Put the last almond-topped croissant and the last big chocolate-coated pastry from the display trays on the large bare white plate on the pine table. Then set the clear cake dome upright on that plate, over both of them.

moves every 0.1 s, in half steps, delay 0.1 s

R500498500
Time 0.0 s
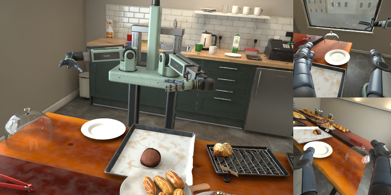C521 R382622691531507405413463469126t500425646i512574647m488574647e387616754 L538621626400507501501501600126t500575645i512426647m488426647e590615649

L506502495501498497500
L517506489505492496500
L534510479508486489500
L551518468514478484500
L565524459518472478500
L573528453519468475500
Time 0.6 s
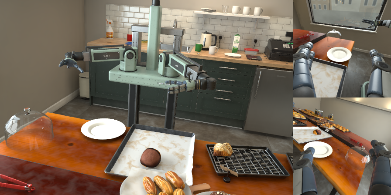C521 R382622691531507405413463469126t500425646i512574647m488574647e387616754 L542623623401512495495498600126t500575645i512426647m488426647e594614649

L577530453520466472500
L578532450520464472500
L578534450522464472500
L578536450522464472500
L578536450522464472500
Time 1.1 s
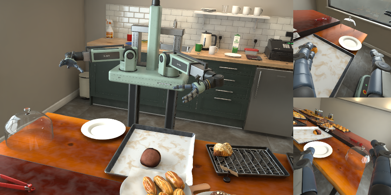C521 R382622691531507405413463469126t500425646i512574647m488574647e387616754 L558630613409532475470486594126t500575645i512426647m488426647e603610650

L576538450520464472500
L576540450520464472500
L576540450520464472500
L574542450522464472500
L574542450522464472500
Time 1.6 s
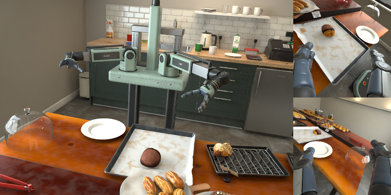C521 R382622691531507405413463469126t500425646i512574647m488574647e387616754 L575639602425553461444481581126t500575645i512426647m488426647e608607648

L572544451522464472500
L572544451522464472500
L570546452520464472500
L569546450520464472500
L569548450522464472500
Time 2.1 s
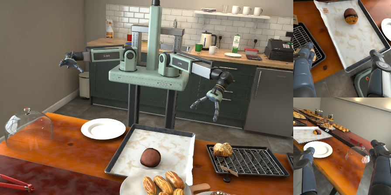C521 R382622691531507405413463469126t500425646i512574647m488574647e387616754 L591649592449573454422483561126t500575645i512426647m488426647e610605642

L569550450522464472500
L569550450522464472500
L569550450520464472500
L564548453518466473500
L558544458517470476500
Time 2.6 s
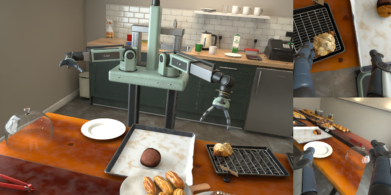C521 R382622691531507405413463469126t500425646i512574647m488574647e387616754 L606660581476587457407492536126t500575645i512426647m488426647e610607630

L544536467514476480500
L535526476511482486500
L522516485506488490500
hold
L503502496
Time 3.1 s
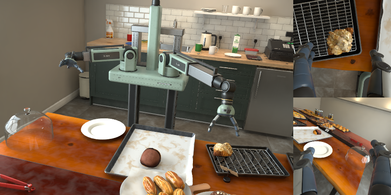C521 R382622691531507405413463469126t500425646i512574647m488574647e387616754 L616668575495593464402502520126t500575645i512426647m488426647e609610620

hold
hold
L501514493t500499500i500501500m500501500
L502532486t500497501i500503501m500503501
L504554476t500496500i500505500m500505500
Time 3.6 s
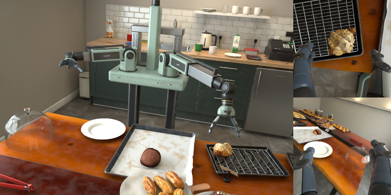C521 R382622691531507405413463469126t500425646i512574647m488574647e387616754 L616669574496593464402503519126t500575646i512427647m488427647e609611619

L504568471497500499500t500497501i500502501m500502501
L503572474i500501500m500501500
L501568479t500497499i500504499m500504499
L501558484498500501500t500497499i500503499m500503499
L499548489t500492499i500508499m500508499
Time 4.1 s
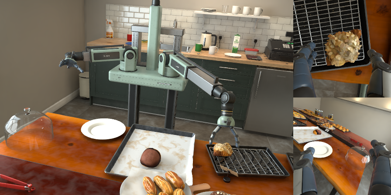C521 R382622691531507405413463469126t500425646i512574647m488574647e387616754 L617683569496593463402504519120t500569646i512432647m488432647e610622615

L501536493t500497500i500504500m500504500
L501526497t500497500i500505500m500505500
Lt500499500
L500506500t500498500
Lt500501500i500501500m500501500
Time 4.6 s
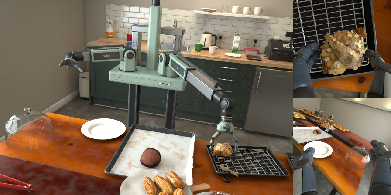C521 R382622691531507405413463469126t500425646i512574647m488574647e387616754 L617689568496593463402503519108t500564646i512439647m488439647e610629613

Lt500498500i500503500m500503500
Lt500490500i500511500m500511500
Lt500488500i500512500m500512500
Lt500490500i500512500m500512500
Lt500493500i500512500m500512500
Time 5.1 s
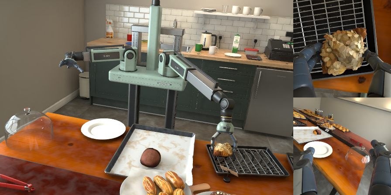C521 R382622691531507405413463469126t500425646i512574647m488574647e387616754 L617690568496593463402503519089t500555646i512449647m488449647e610629613

Lt500494500i500511500m500511500
Lt500493500i500505500m500505500
Lt500491500i500505500m500505500
Lt500490500
Lt500499500
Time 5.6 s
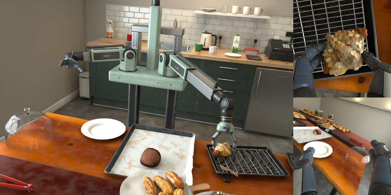C521 R382622691531507405413463469126t500425646i512574647m488574647e387616754 L617690568496593463402503519073t500548646i512457647m488458647e610629613

Lt500500499i500504500m500504500
Li500505500m500505500
Lt500498500
hold
L500496500t500496501
L500490500t500496500
L500480500i500503500
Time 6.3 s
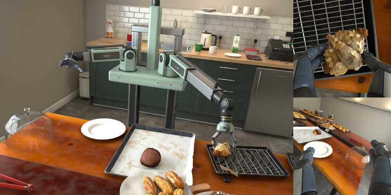C521 R382622691531507405413463469126t500425646i512574647m488574647e387616754 L617690568496593463402503519070t500548646i512461647m488461647e610629613

L501468502
L500458504m500503500
L501448511
L502440513i500503499
L503442514t500497500m500503499
